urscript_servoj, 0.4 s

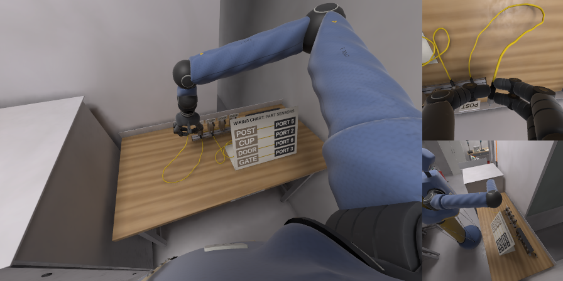R joints 102 29 -108 119 -70 -13 96, 713 -50 196, 28 6 -96, 12 99 10, 5, tips 0 -15 158, 15 11 160, -15 13 160. Torso joints 805. Base. Head -15 48. Camera 134 -25 768, 64 -17 -75, -26 -97 0
servoj([1.7881, 0.5082, -1.8884, 2.0697, -1.2288, -0.2207, 1.6678])
rq_move(247)
set_thumb([0.000, -0.015, 0.158])
set_index([0.015, 0.011, 0.160])
set_middle([-0.015, 0.013, 0.160])
set_torso([0.805])
set_base([0.000, 0.000, 0.0000])
set_head([-0.2616, 0.8388])

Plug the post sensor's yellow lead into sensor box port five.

servoj([1.8971, 0.5680, -2.0178, 2.1194, -1.2665, -0.1834, 1.4579])
rq_move(255)
set_thumb([0.000, -0.008, 0.154])
set_index([0.015, 0.005, 0.156])
set_middle([-0.015, 0.006, 0.157])
set_torso([0.807])
